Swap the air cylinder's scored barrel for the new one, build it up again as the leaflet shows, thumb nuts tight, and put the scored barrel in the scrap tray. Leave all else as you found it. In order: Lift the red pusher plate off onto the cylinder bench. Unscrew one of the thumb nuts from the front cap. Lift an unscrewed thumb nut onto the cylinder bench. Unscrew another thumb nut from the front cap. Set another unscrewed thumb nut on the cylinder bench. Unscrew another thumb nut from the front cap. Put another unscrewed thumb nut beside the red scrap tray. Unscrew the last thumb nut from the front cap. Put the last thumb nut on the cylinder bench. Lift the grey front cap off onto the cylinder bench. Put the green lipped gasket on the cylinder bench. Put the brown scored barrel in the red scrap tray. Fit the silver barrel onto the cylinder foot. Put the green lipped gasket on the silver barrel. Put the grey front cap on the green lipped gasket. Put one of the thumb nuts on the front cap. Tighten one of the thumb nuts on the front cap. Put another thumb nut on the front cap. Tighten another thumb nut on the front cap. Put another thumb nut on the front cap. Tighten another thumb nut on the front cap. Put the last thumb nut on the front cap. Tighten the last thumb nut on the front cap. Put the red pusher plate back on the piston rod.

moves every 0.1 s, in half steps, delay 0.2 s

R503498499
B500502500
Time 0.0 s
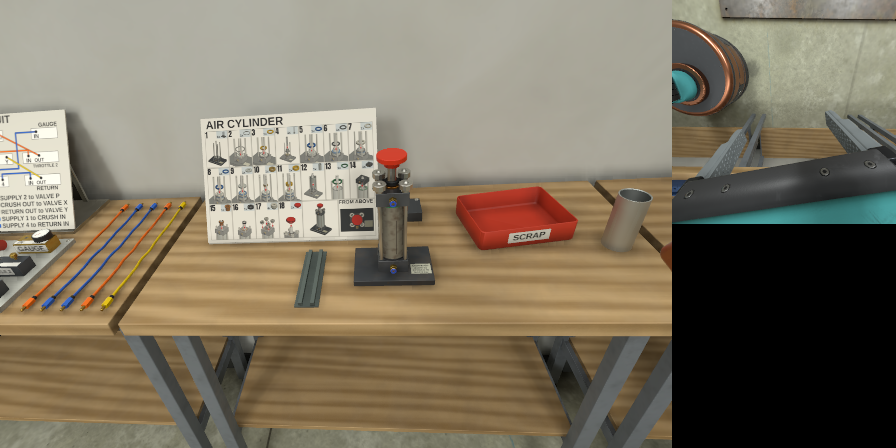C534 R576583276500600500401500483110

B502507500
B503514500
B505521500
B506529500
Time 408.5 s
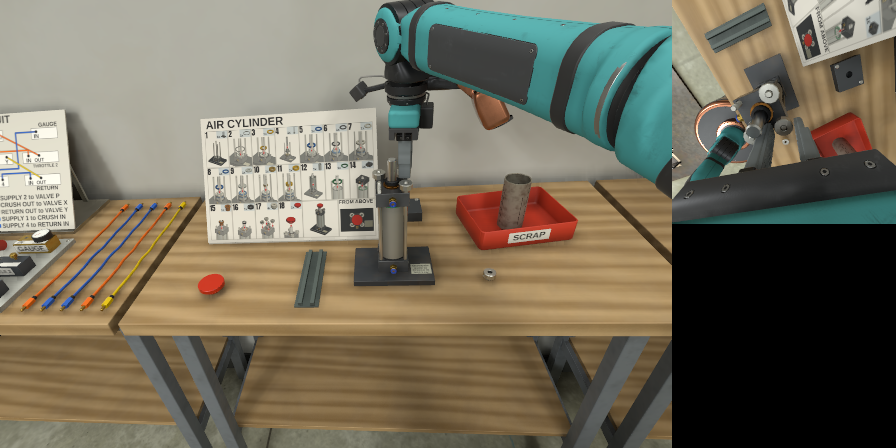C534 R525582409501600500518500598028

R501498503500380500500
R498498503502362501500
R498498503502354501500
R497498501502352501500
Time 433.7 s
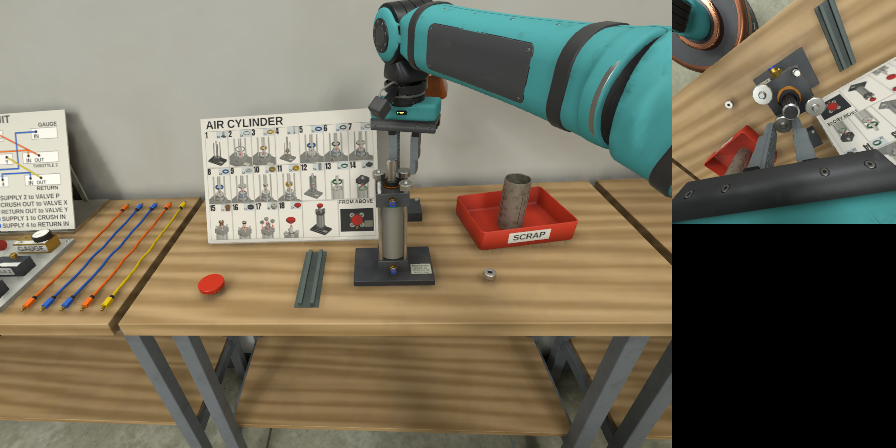C534 R525582410500600500418500557022

R501498494500650500500
R501498494500650500500
R499498495500634500490
R499498497500556500500
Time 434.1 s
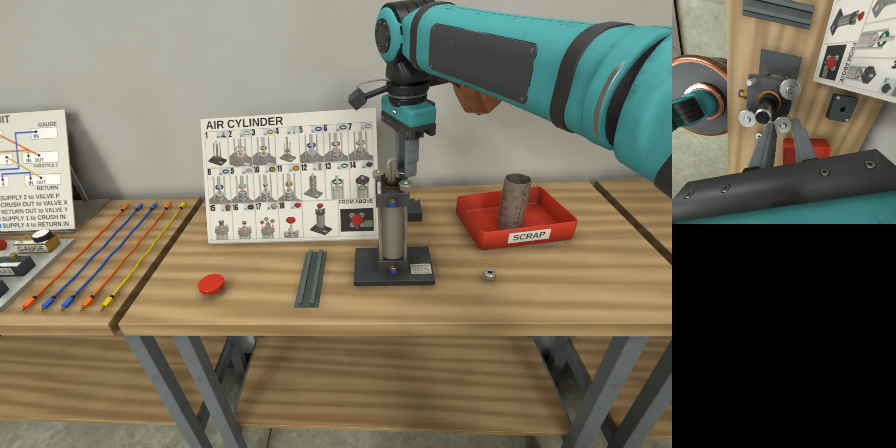C534 R525582409500600500488500599022

R500498500500468500510
R499498502500396500506
R498498503500364500500
R499496502500354500500
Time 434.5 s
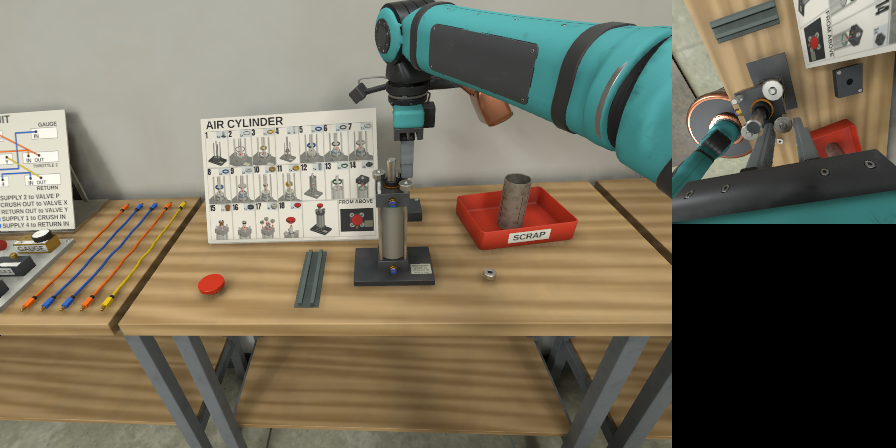C534 R525582409500600500495500600029

R499496502500352500500
R497498501502350501500
R497498501502350501500
R496498500502350501500
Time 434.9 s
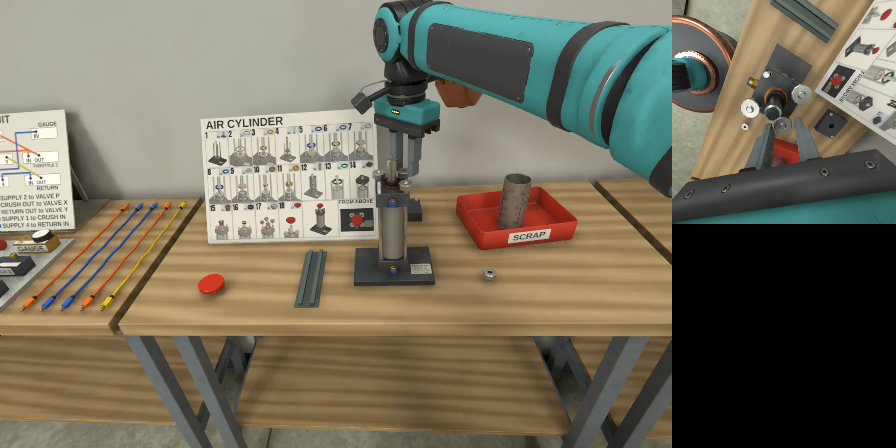C534 R525582410500600500423501564028

R497498498500366500497
R498498499500444500500
R503498499500534500490
R505498499502606501500
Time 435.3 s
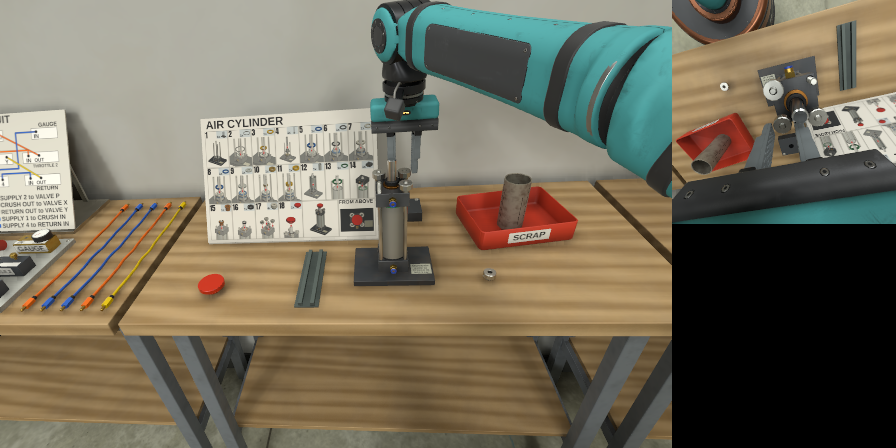C534 R524582410501600500400501497028

R505498496502636501500
R505498496500646500500
R503498495500650500494
R501498494500650500500
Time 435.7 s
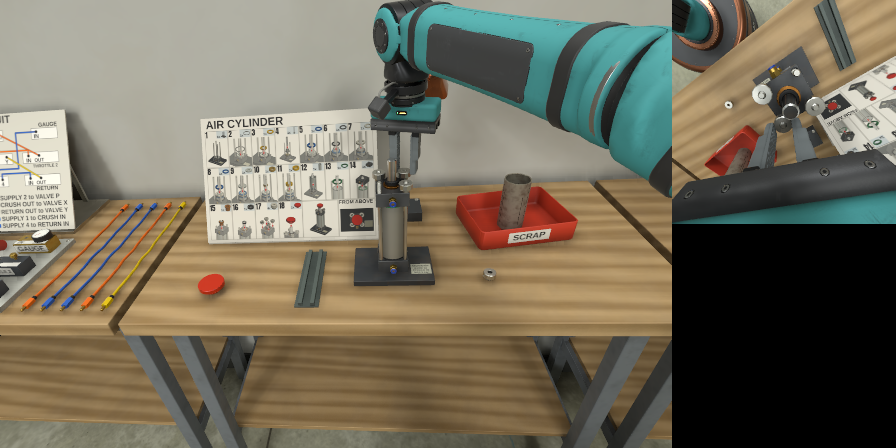C534 R525582410500600500418500557023

R501498494500650500500
R500498493500650500500
R499498495499636502510
R498498496499566502506
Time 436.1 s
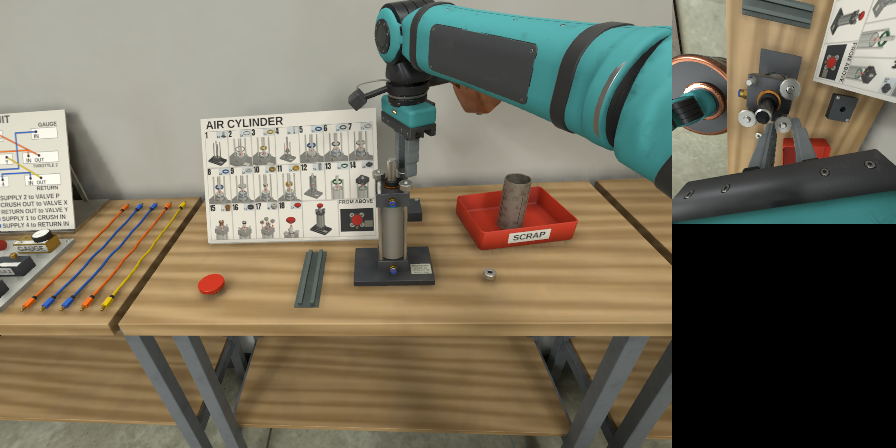C534 R526582409500600500487500599022

R500498500500484500500
R500498500500420500500
R500498500500390500500
R498500499500382500500
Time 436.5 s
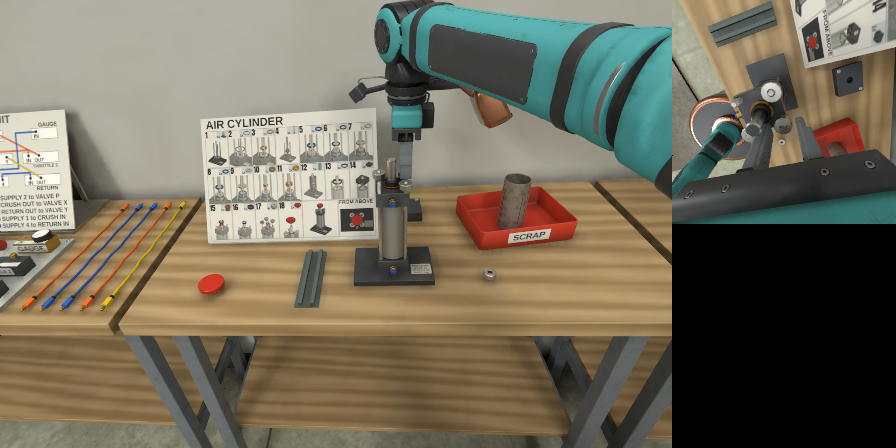C534 R525582409500600500501500600032

R498500499500380500500
R498500499502380501500
R498500499502378501500
R498500499502380501500
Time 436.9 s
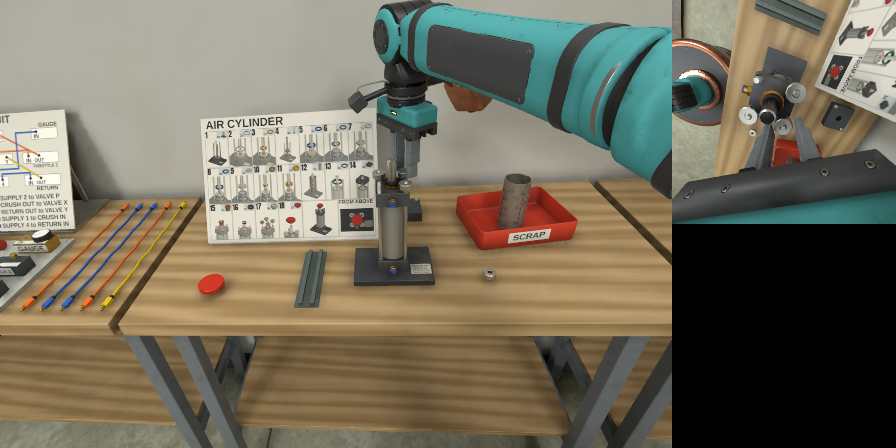C534 R525582409500600499439501579028

R499500497502386501500
R499500497500416500500
hold
hold
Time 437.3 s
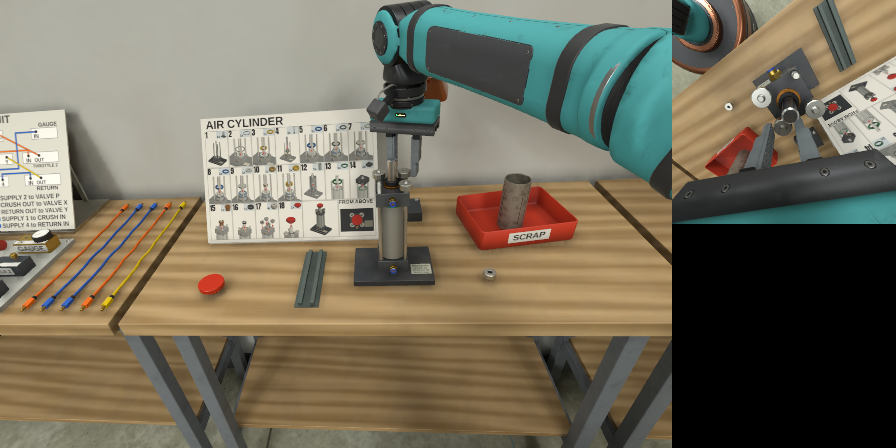C534 R524583409500600500404500528028

R501498498502496501472
hold
hold
hold
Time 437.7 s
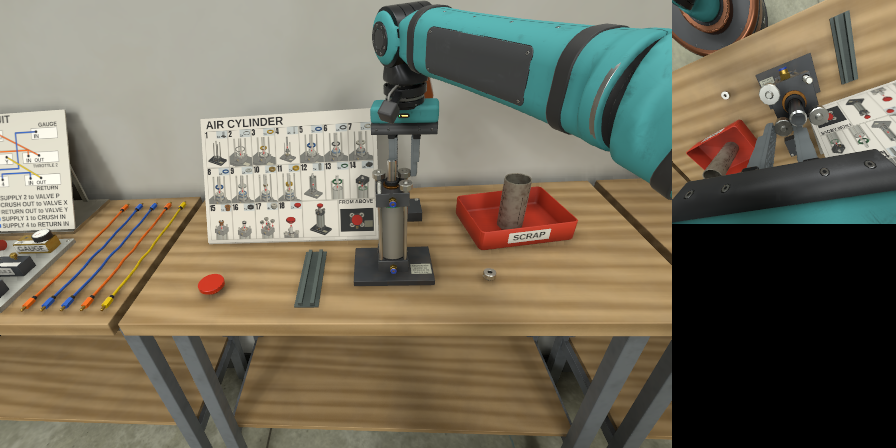C534 R524583409500600500402500521023

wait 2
R501498498500536500500
R501498498500572500500
R501498498500602500500
R501498498500614500500
R501498498500616500500
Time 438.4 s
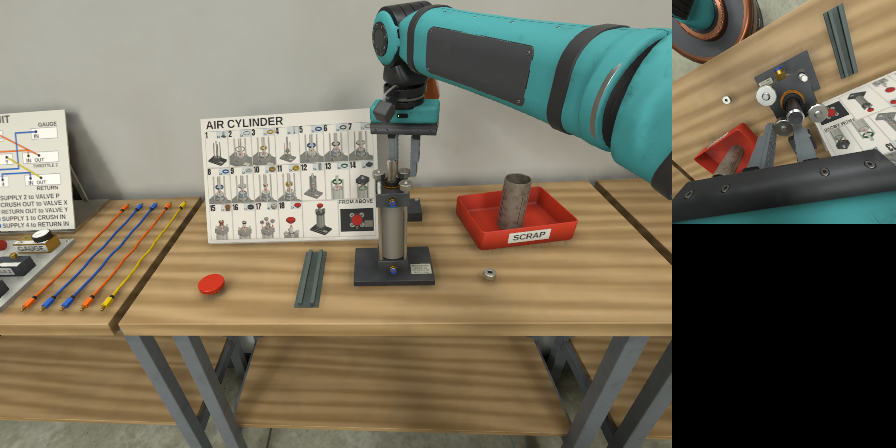C534 R524583409500600500409500542023

R501498498500616500500
R499498497500616500500
R499498497500612500500
R499498497500582500500
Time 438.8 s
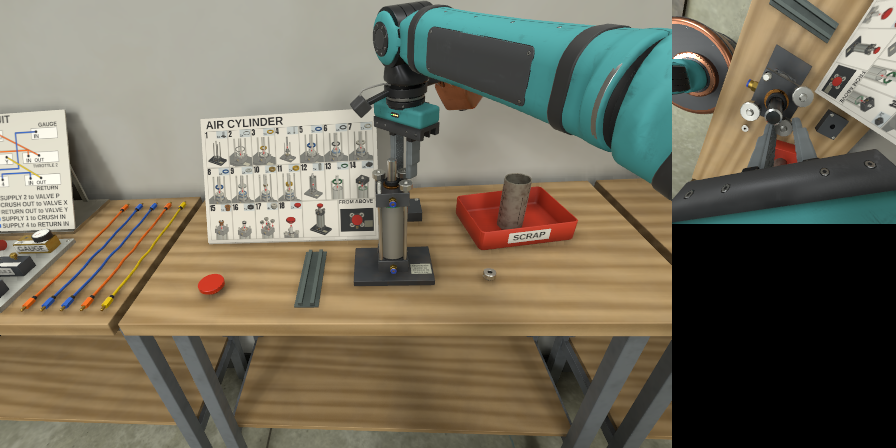C534 R525583409500600500453500588023

hold
hold
hold
hold
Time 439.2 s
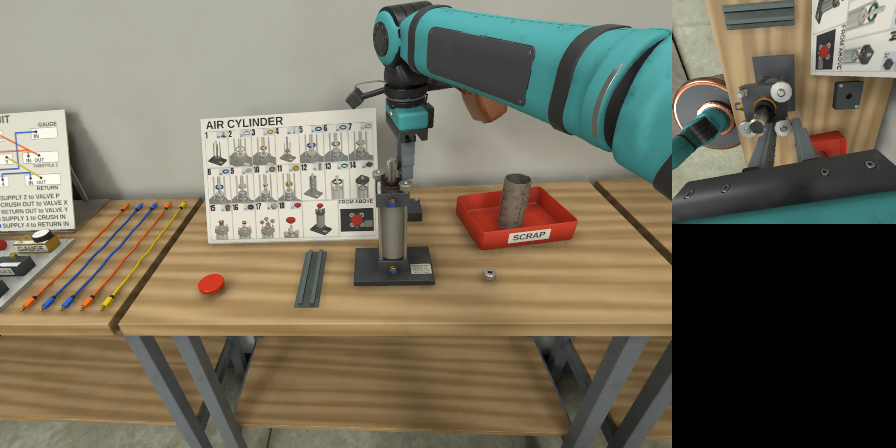C534 R525583409500600500494500600023

hold
R500496500500500500510
R500496500500500500505
hold
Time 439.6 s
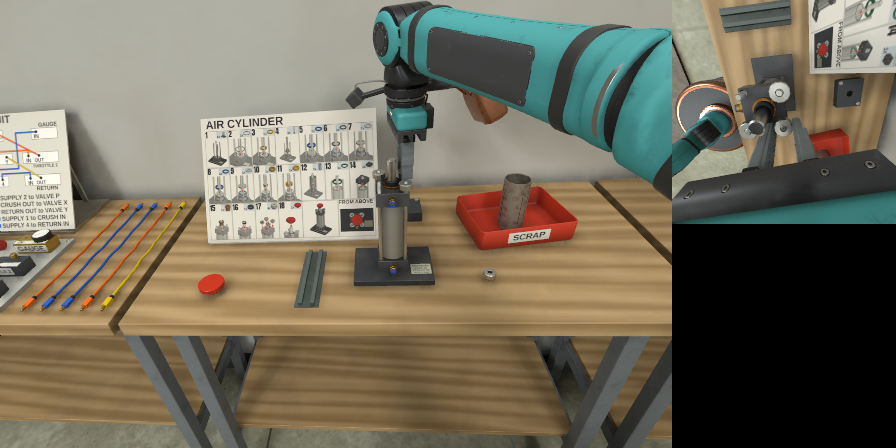C534 R525583409500600500495500600030

hold
R502498497502480501500
R501498498502446501500
R501498498500412500500
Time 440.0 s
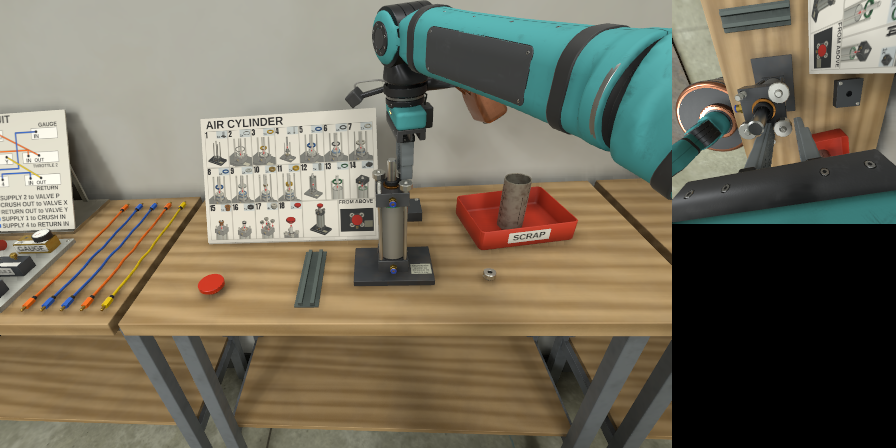C534 R524583409500600500493500600028

R501498498500392500500
R500498500500386500500
R499498497500384500500
R499498497502384501500
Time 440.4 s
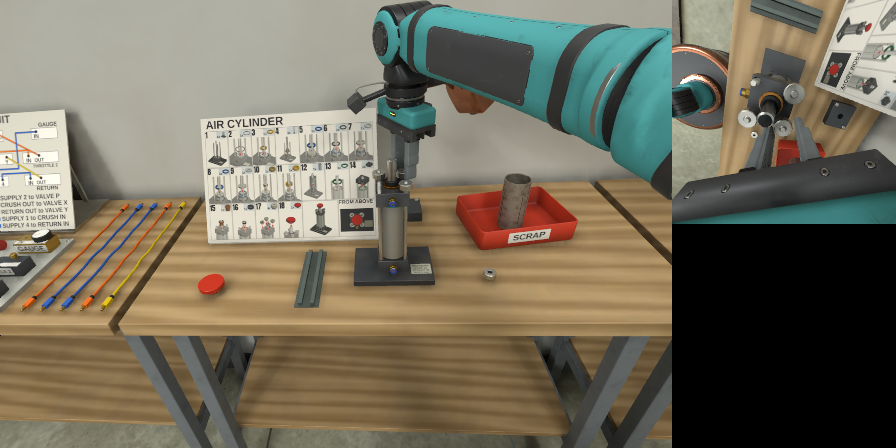C534 R524583409500600500444500583028

R499498497502382501500
R501498498502402501500
R501498498500438500500
hold
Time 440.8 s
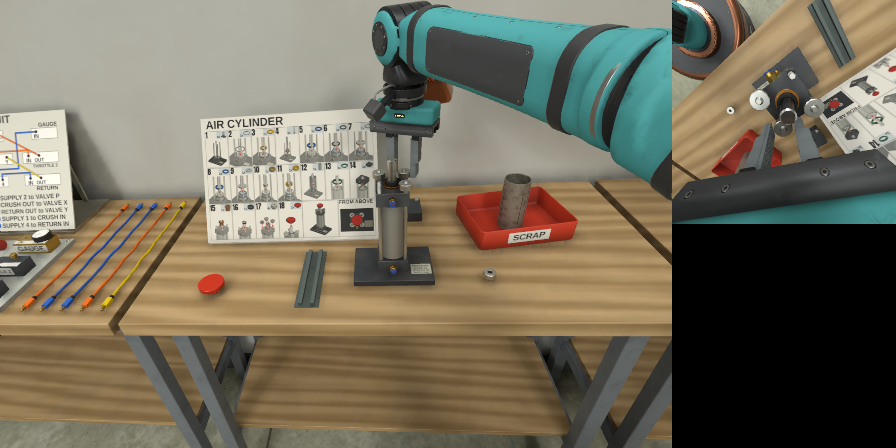C534 R524583409500600500406500533028

hold
R501498498500498500472
hold
hold
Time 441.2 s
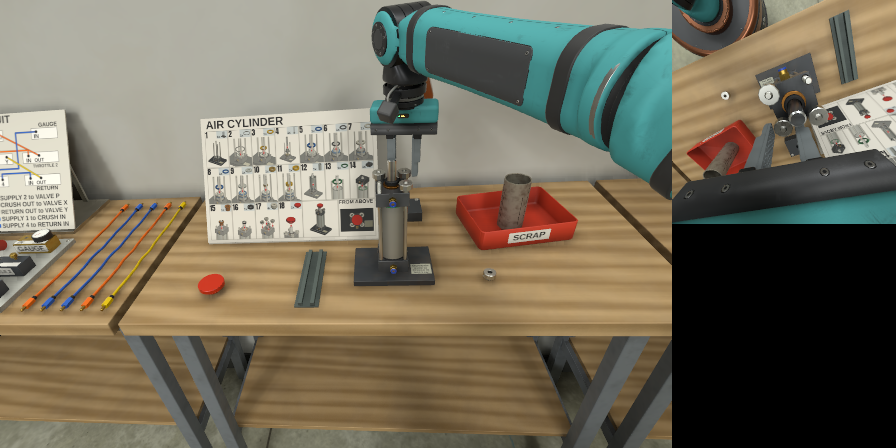C534 R524583409500600500402500521025

hold
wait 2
R501498498502536501500
R501498498502572501500
R501498498502602501500
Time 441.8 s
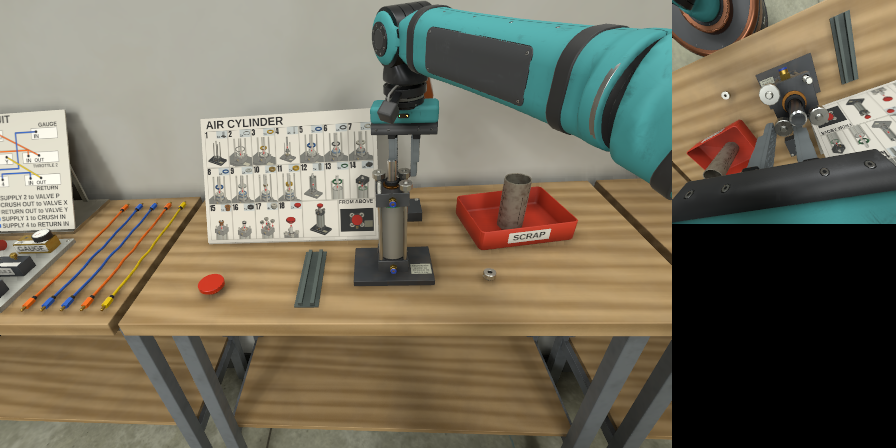C534 R524583409500600500403500524024

R501498498500612500500
R501496498500616500500
R501496498500616500500
R501496498500618500500
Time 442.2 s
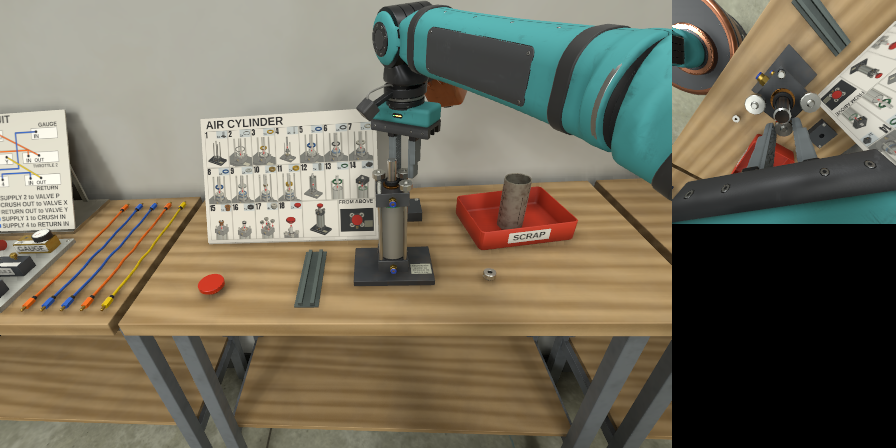C534 R525583409500600500433500574024

R501496498500612500500
R501496498500580500500
R501496498500544500500
hold
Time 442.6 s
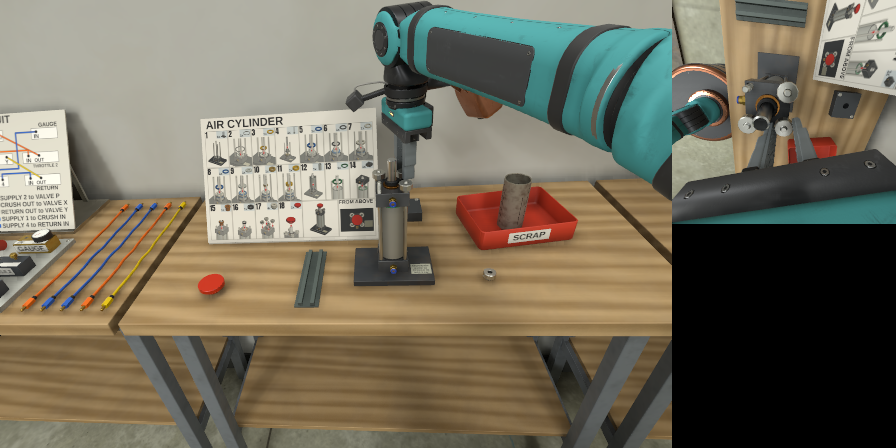C534 R525583409500600500487500599024

hold
hold
hold
R501496498500500500510
R501496498500500500505
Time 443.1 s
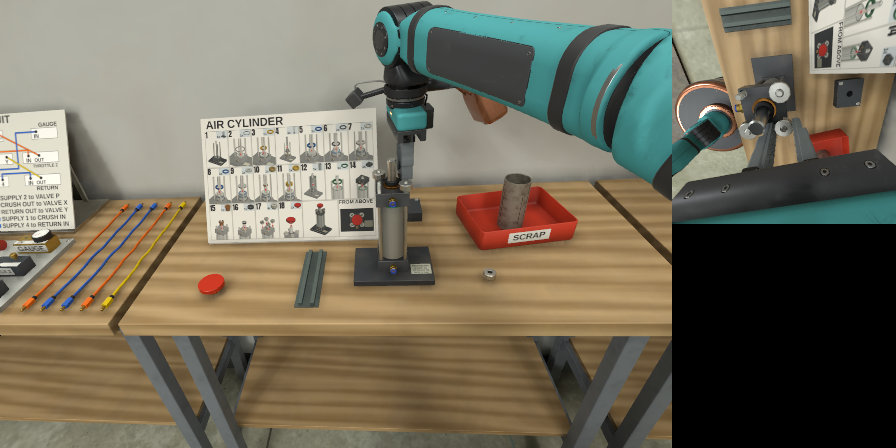C534 R525583409500600500495500600024

hold
R501498498
R501498498502480501500
R500498500502446501500
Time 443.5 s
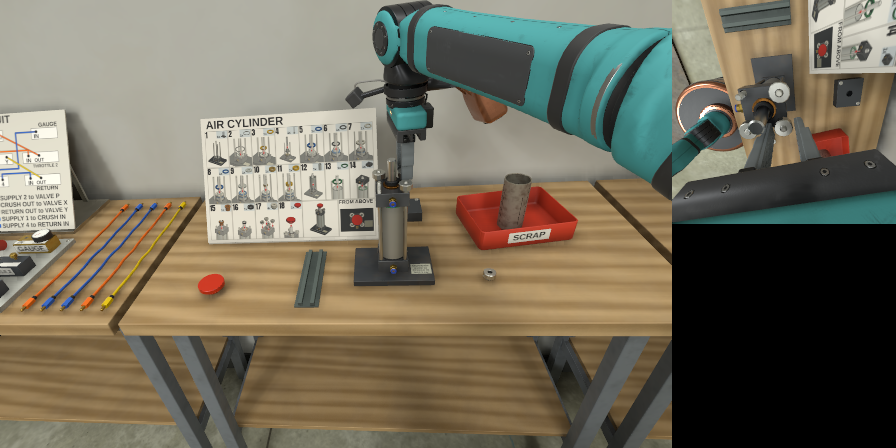C534 R525583409500600500495500600029

R501498498500412500500
R500498500500392500500
R500498500500386500500
R499498497500384500500
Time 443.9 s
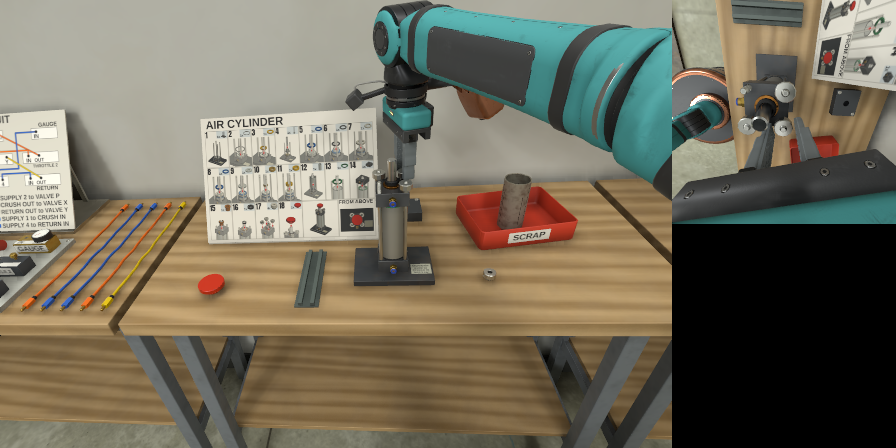C534 R525583409500600500465500594029

R499498497500384500500
R499498497502384501500
R501498498502402501500
R501498498502438501500
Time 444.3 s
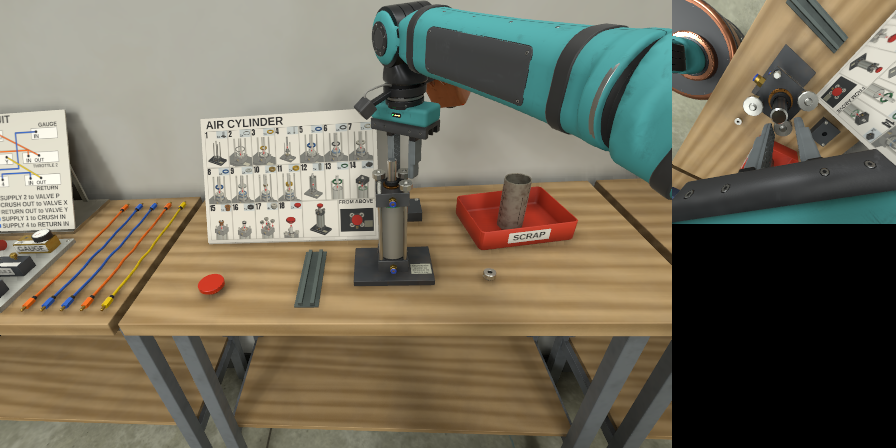C534 R524583409501600500416501554029

R501498498500470500500
hold
R501498498500498500471
hold
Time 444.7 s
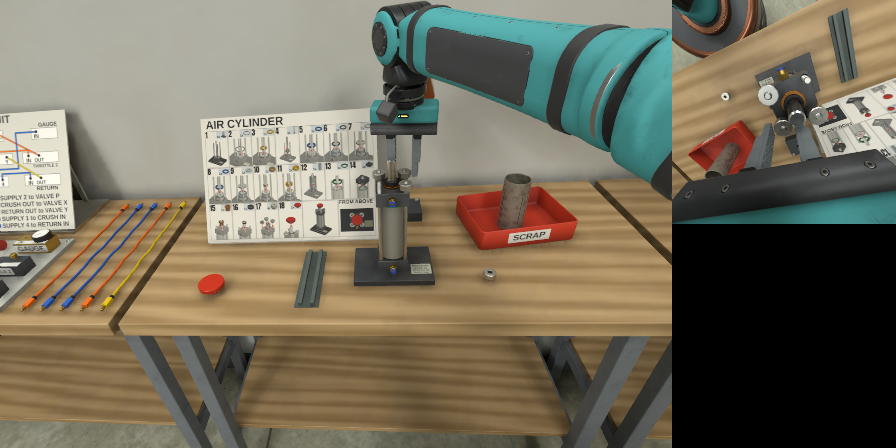C534 R524583409500600500402500521029

hold
hold
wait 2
R501496498500536500500
R501496498500574500500
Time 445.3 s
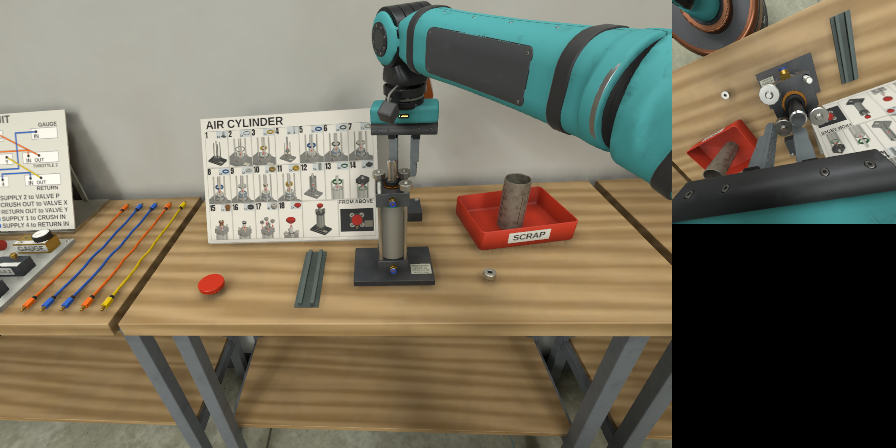C534 R524583409501600500402501521022

R501496498500602500500
R501496498500612500500
R501496498500616500500
R501496498500618500500
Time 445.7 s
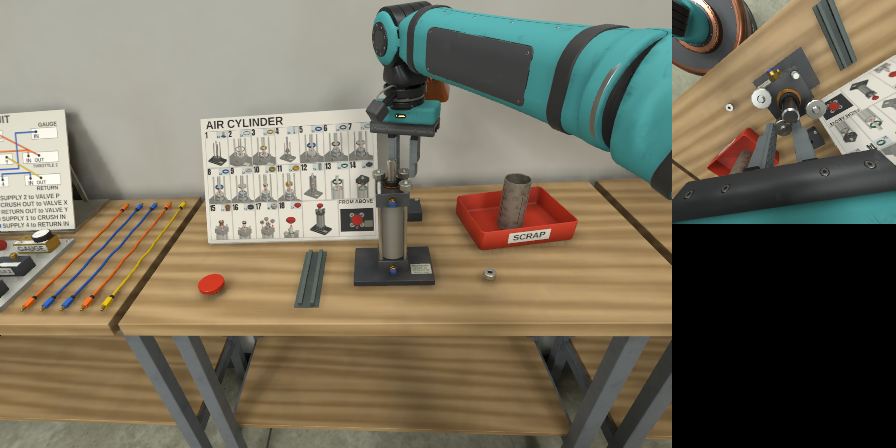C534 R525583409500600500417501555022

R499496497500618500500
R499496497500612500500
R499496497500584500500
hold
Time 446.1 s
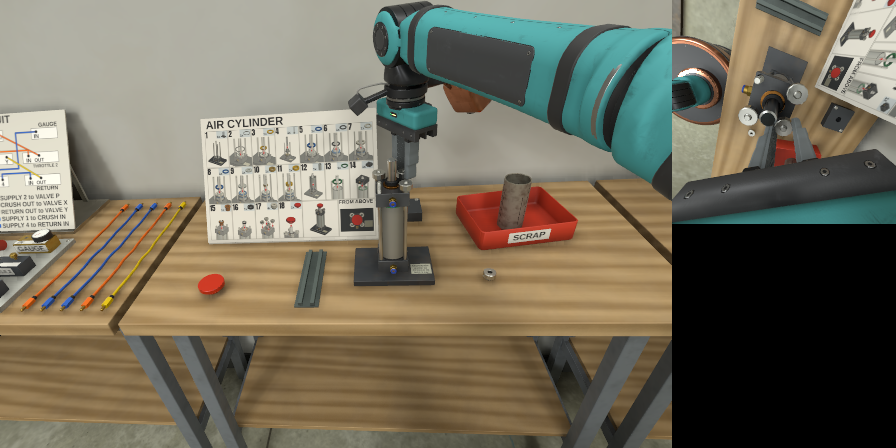C534 R525583409500600500466500594022

hold
hold
hold
hold
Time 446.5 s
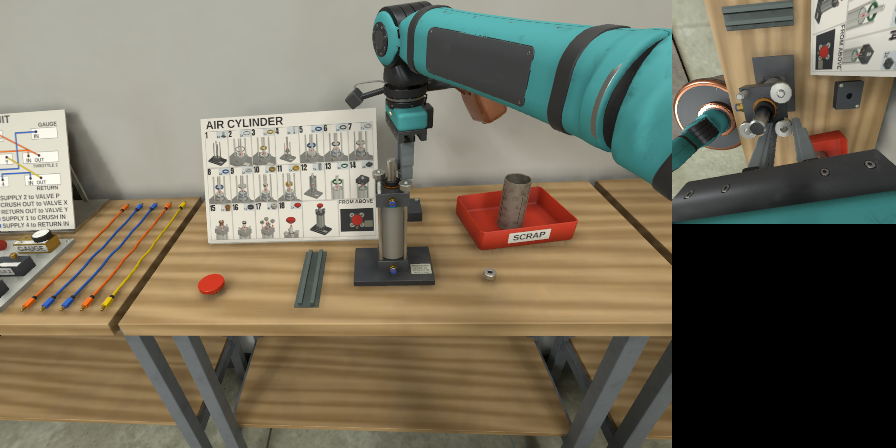C534 R524583409500600500493500600023

R501496498500504500510
R501496498500504500506
hold
hold
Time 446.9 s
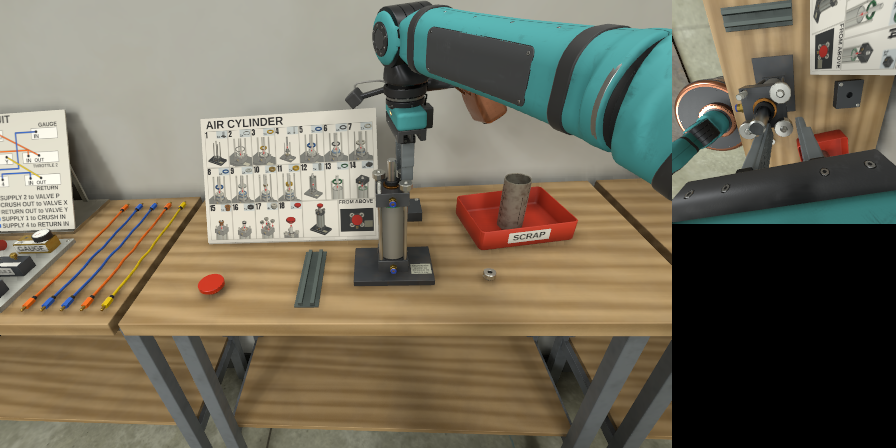C534 R524583409500600500494500600030

R501498498502482501500
R501498498502446501500
R501498498500412500500
R500498500500392500500
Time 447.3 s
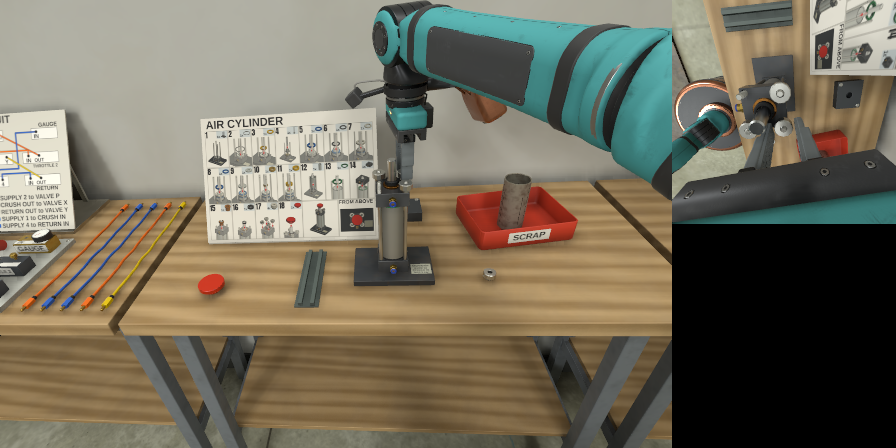C534 R524583409500600500485500599029

R500498500500386500500
R500498500502384501500
R501498498502384501500
R501498498502384501500
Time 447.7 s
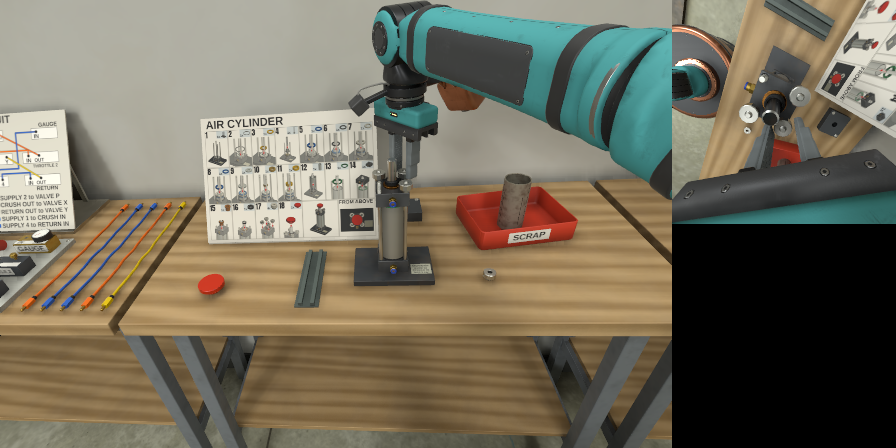C534 R524583409500600500431500572029

R501498498500404500500
R501498498500438500500
hold
hold
